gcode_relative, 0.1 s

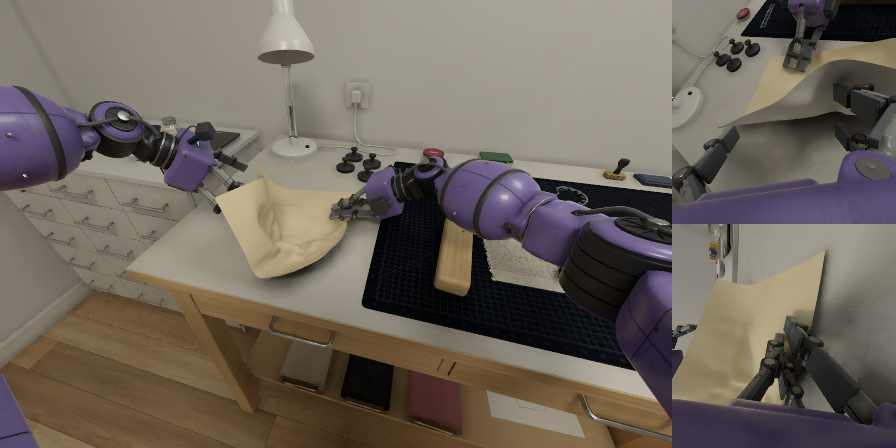R 757 168 15, 7 85 -53, -3 -53 -85, 2. L 657 346 112, 55 -54 -64, -78 -60 -16, 128. Camera 197 23 429, 75 21 -63, 26 -96 0

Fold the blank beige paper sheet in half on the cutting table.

T1 G91 G1 X-2.9 Y-0.8 Z10.9 A-0.3 B-3.7 C3.1 S14.9
T2 G91 G1 X0.0 Y0.0 Z0.0 A0.0 B0.0 C0.0 S127.2
